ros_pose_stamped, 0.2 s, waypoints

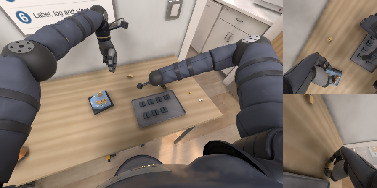R 518 -275 14, -10 -49 -87, 98 -21 0, 10, tips 15 29 124, 15 62 125, 6 44 73, -10 40 65, -21 39 58. L 571 14 165, -75 19 -63, -58 23 78, 12, tips 16 -28 124, 15 -66 126, 7 -43 74, -10 -40 66, -22 -39 60. Base. Camera 120 -19 549, 56 -15 -81, -26 -97 0
right_pose: {position: {x: 0.5183, y: -0.2749, z: 0.0144}, orientation: {x: 0.751, y: 0.607, z: -0.201, w: 0.162}}
right_gripper: {position: 0.0095}
right_thumb: {thumb_x: 0.0147, thumb_y: 0.0287, thumb_z: 0.1243}
right_index: {index_x: 0.0153, index_y: 0.0624, index_z: 0.1251}
right_middle: {middle_x: 0.0063, middle_y: 0.0440, middle_z: 0.0734}
right_ring: {ring_x: -0.0096, ring_y: 0.0398, ring_z: 0.0649}
right_little: {little_x: -0.0212, little_y: 0.0395, little_z: 0.0584}
left_pose: {position: {x: 0.5705, y: 0.0142, z: 0.1648}, orientation: {x: 0.523, y: -0.735, z: -0.330, w: 0.278}}
left_gripper: {position: 0.0116}
left_thumb: {thumb_x: 0.0155, thumb_y: -0.0279, thumb_z: 0.1245}
left_index: {index_x: 0.0149, index_y: -0.0658, index_z: 0.1257}
left_middle: {middle_x: 0.0065, middle_y: -0.0432, middle_z: 0.0740}
left_ring: {ring_x: -0.0096, ring_y: -0.0403, ring_z: 0.0658}
left_little: {little_x: -0.0216, little_y: -0.0390, little_z: 0.0598}
base: {forward: 0.0000, left: 0.0000, turn_left: 0.000}

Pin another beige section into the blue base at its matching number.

right_pose: {position: {x: 0.5182, y: -0.2751, z: 0.0217}, orientation: {x: 0.756, y: 0.602, z: -0.200, w: 0.162}}
right_gripper: {position: 0.0000}
right_thumb: {thumb_x: 0.0159, thumb_y: 0.0393, thumb_z: 0.1214}
right_index: {index_x: 0.0171, index_y: 0.0523, index_z: 0.1217}
right_middle: {middle_x: 0.0063, middle_y: 0.0440, middle_z: 0.0698}
right_ring: {ring_x: -0.0095, ring_y: 0.0398, ring_z: 0.0598}
right_little: {little_x: -0.0203, little_y: 0.0405, little_z: 0.0550}
left_pose: {position: {x: 0.5707, y: 0.0140, z: 0.1647}, orientation: {x: 0.523, y: -0.735, z: -0.330, w: 0.278}}
left_gripper: {position: 0.0118}
left_thumb: {thumb_x: 0.0156, thumb_y: -0.0270, thumb_z: 0.1245}
left_index: {index_x: 0.0148, index_y: -0.0645, index_z: 0.1258}
left_middle: {middle_x: 0.0064, middle_y: -0.0431, middle_z: 0.0741}
left_ring: {ring_x: -0.0096, ring_y: -0.0403, ring_z: 0.0659}
left_little: {little_x: -0.0214, little_y: -0.0390, little_z: 0.0599}
base: {forward: 0.0008, left: 0.0000, turn_left: 0.000}
